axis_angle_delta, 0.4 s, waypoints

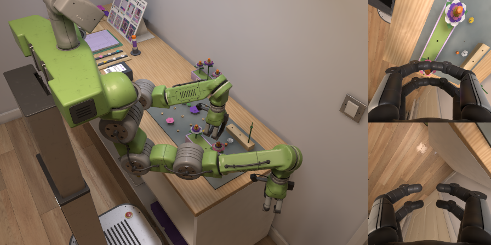R 449 -550 164, 0 0 -100, 75 67 0, 25, tips 19 -20 131, 18 20 130, -18 20 130, -18 -20 131. L 473 -197 201, 0 0 -100, 91 40 0, 0, tips 18 7 130, 18 -4 130, -18 -5 130, -18 5 131. Base. Camera -178 -898 1180, 42 59 -69, 82 -57 0

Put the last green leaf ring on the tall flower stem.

right position: 6.3 5.9 -1.3; rotation: -0.01 -0.01 -1.00 12.8; gripper: 2.5; thumb: 0.0 0.0 0.0; index: 0.0 0.1 0.0; middle: 0.0 0.0 0.0; ring: 0.0 0.0 -0.1
left position: 3.0 9.8 -0.4; rotation: 0.02 0.06 1.00 1.0; gripper: 0.6; thumb: 0.0 0.5 0.0; index: 0.0 -0.8 0.0; middle: 0.0 -0.6 0.0; ring: 0.0 0.6 0.0
base: 0.0 0.0 0.0
